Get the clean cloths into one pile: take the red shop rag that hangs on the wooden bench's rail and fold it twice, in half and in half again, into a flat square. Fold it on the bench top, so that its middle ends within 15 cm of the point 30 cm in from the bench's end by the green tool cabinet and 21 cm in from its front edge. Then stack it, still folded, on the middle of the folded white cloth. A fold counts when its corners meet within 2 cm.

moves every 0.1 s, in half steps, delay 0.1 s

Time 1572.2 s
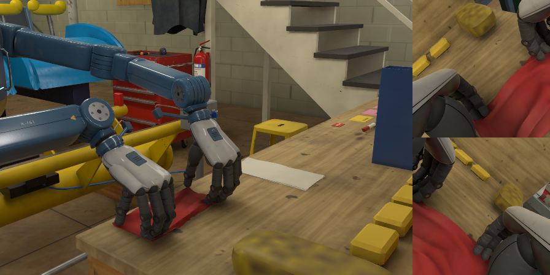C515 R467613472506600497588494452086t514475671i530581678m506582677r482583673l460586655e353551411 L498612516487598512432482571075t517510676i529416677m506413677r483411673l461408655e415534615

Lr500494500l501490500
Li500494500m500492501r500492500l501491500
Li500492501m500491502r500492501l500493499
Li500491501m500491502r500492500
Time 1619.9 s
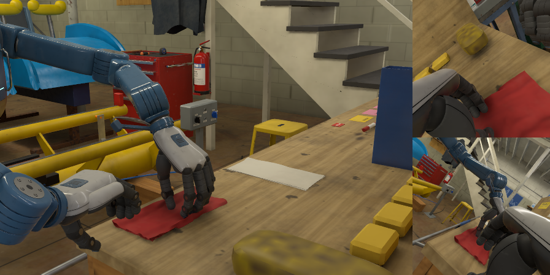C515 R445602450520586546535450579060t522526677i530607678m506607678r482608673l461611655e338498402 L481612498499600501425498566033t522461676i530407678m506405678r483404672l461400655e415539621

Lt500501500i500497500
Li500496500
Lm500499501
Lt499511500
Lt497522500
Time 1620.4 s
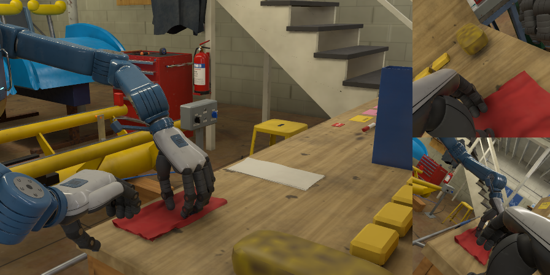C515 R444601450520586546535450579060t522526677i530607678m506607678r482608673l461611655e338498402 L481612498499600501425499566035t521462677i530406677m506405677r483404672l461400655e415540621

Lt497522500
Lt497518500
hold
hold
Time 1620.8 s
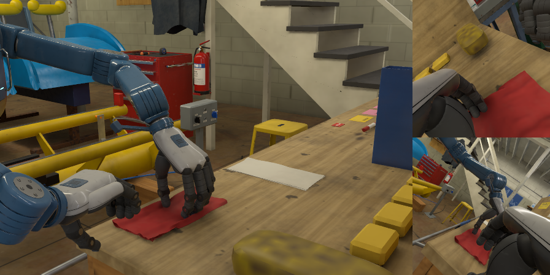C515 R444601450520586546535450579060t522526677i530607678m506607678r482608673l461611655e338498402 L481612498499600501425499566057t518484677i530405677m506405678r483404672l461400655e415540621

hold
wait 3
L497502500502502501500
L497500500502502504500
L497500500502500504500
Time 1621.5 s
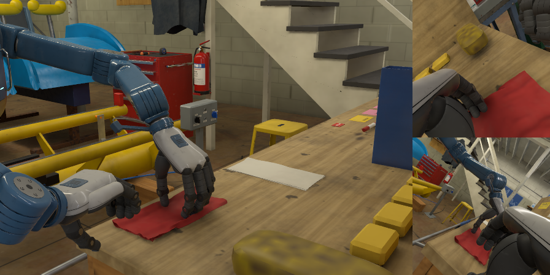C515 R444601450520586546535450579060t522526677i530607678m506607678r482608673l461611655e338498402 L481612498499600501425499566061t517488677i530405677m506406677r483404672l461400655e415540621

hold
L496502502
hold
Lt499508500
Lt498503502
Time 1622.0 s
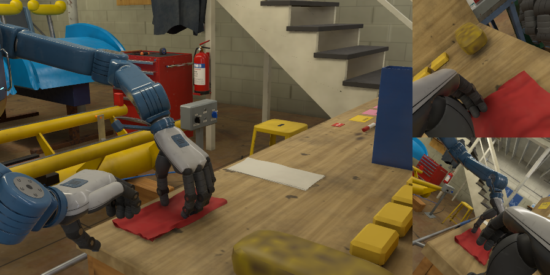C515 R444601450520586546535450579060t522526677i530607678m506607678r482608673l461611655e338498402 L481612498498600502425497566062t517488677i530405677m506405678r483404672l461400655e415539620

Lt498503502
Lt498504501
Lt498511499
Lt498514498
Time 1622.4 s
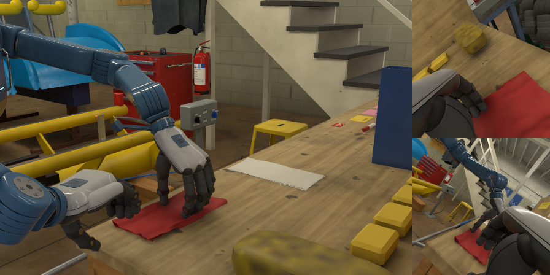C515 R444601450520586546535450579060t522526677i530607678m506607678r482608673l461611655e338498402 L481612498498600502425497566067t515494679i530405677m506405678r483404672l461400655e415539620

Lt498513498
Lt499510498
hold
hold
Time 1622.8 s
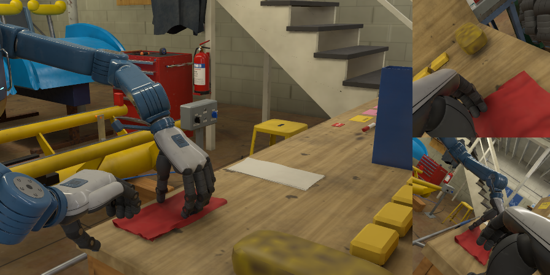C515 R444601450520586546535450579060t522526677i530607678m506607678r482608673l461611655e338498402 L481612498498600502425497566084t513510676i530405677m506405678r483404672l461400655e415539620

L498504503498500496500e497502500
L495504504493500493500e501506508
L494504505
L496502505498500499500
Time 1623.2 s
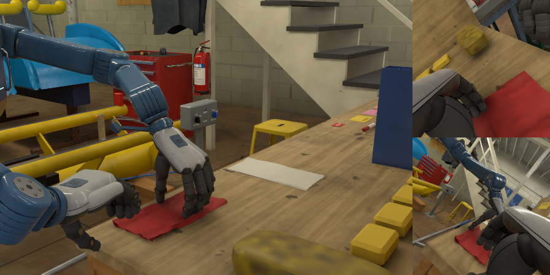C515 R444601450520586546535450579060t522526677i530607678m506607678r482608673l461611655e338498402 L481612498501600499425501566086t513512675i530405677m506406678r483404672l461400655e415539622

hold
hold
L496498502
L496490502
L498480503
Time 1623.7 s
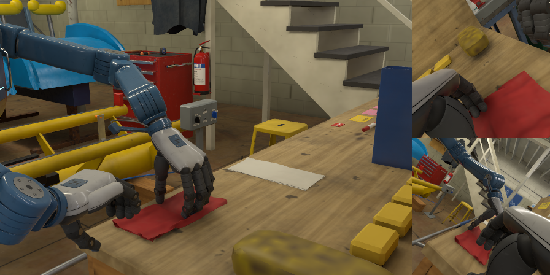C515 R444601450520586546535450579060t522526677i530607678m506607678r482608673l461611655e338498402 L481612498502600498425502566087t513512675i530404678m506405678r483404672l461400655e415539623

L499470502
L496466502
L496468502
L498480503
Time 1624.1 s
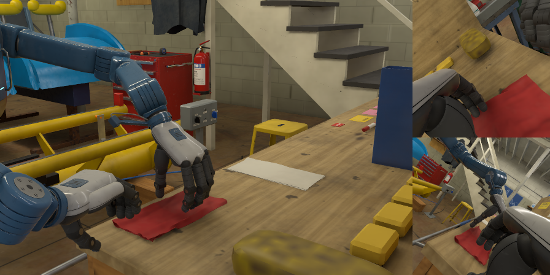C515 R445601450520586546535450579060t522526677i530607678m506607678r482608673l461611655e339498402 L481607498502600498425502566087t513512675i530403678m506404678r483404672l461400655e416537624

hold
L497496500
L497496500
hold
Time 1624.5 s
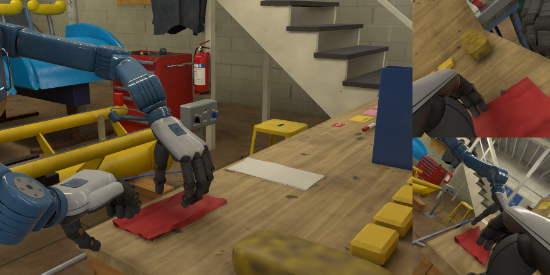C515 R445601450520586546535450579060t522526677i530607678m506607678r482608673l461611655e338498402 L481605498501600499425502566087t513512675i530403678m506404678r483404672l461400655e416536624

hold
L503496510t508495501i500501500
L512494518502500501500t508492501
L520492527502500504500t507489501
L523492529502500504500t502490500
